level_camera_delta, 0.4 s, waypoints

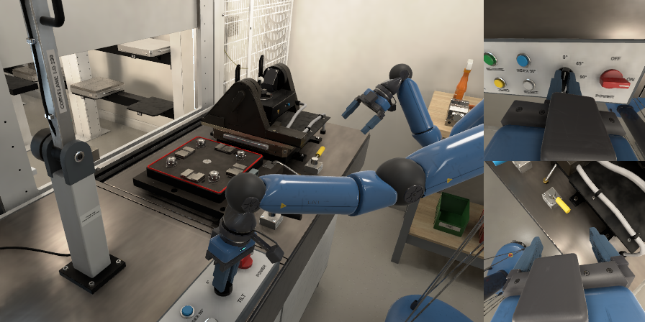R 429 501 1217, -62 76 -18, -48 -19 86, 94. L -18 591 543, -18 98 -3, 64 13 76, 14. Camera 653, 2 49 87, 100 -4 0

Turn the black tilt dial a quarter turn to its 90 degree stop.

R500500500500498500500 L500500499497509500496
